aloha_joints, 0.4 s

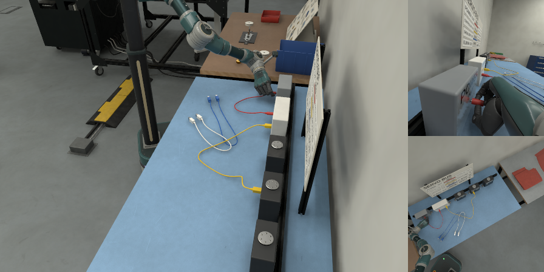R joints 30 43 -54 60 -6 -86 156, 510 -548 29, 37 -53 -76, -45 -82 35, 0, tips 13 37 104, 19 54 109, 6 46 62, -10 43 56, -22 42 51. Torso joints 816. Base. Camera -46 -1758 845, 14 77 -63, 98 -20 -3
[0.521, 0.756, -0.948, 1.039, -0.109, -1.501, 2.730, 0.00, 0.013, 0.037, 0.104, 0.019, 0.054, 0.109, 0.006, 0.046, 0.062, -0.010, 0.043, 0.056, -0.022, 0.042, 0.051, 0.816, 0.000, 0.000, 0.000]

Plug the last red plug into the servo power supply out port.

[0.519, 0.758, -0.944, 1.043, -0.112, -1.497, 2.730, 0.00, 0.020, 0.055, 0.093, 0.024, 0.032, 0.091, 0.006, 0.045, 0.063, -0.010, 0.044, 0.056, -0.022, 0.042, 0.051, 0.816, 0.000, 0.000, 0.001]
